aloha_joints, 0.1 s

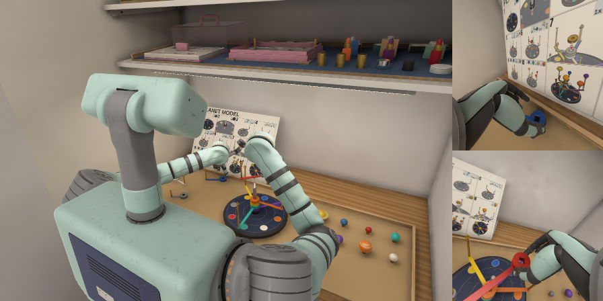R joints 59 13 -31 105 70 -142 138, 520 -4 207, 15 33 -93, 91 -42 0, 17, tips 14 17 104, 14 57 105, 5 38 52. L joints 55 34 -39 71 49 -105 142, 647 280 54, 32 -12 -94, -35 -94 1, 34, tips 13 -8 105, 13 -71 106, 5 -37 62. Torso joints 299. Base. Camera -220 -345 737, 72 50 -48, 54 -84 -6
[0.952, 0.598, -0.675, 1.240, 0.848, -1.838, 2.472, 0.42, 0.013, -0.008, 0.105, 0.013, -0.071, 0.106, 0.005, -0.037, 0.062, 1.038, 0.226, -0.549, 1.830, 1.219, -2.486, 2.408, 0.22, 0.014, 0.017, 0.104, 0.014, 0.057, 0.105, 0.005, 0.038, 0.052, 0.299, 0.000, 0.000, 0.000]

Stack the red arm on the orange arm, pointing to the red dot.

[0.953, 0.597, -0.675, 1.239, 0.847, -1.837, 2.472, 0.42, 0.013, -0.007, 0.104, 0.013, -0.070, 0.106, 0.005, -0.037, 0.062, 1.074, 0.237, -0.655, 1.816, 1.211, -2.391, 2.435, 0.03, 0.018, 0.054, 0.089, 0.019, 0.025, 0.088, 0.005, 0.038, 0.052, 0.299, 0.000, 0.000, 0.000]
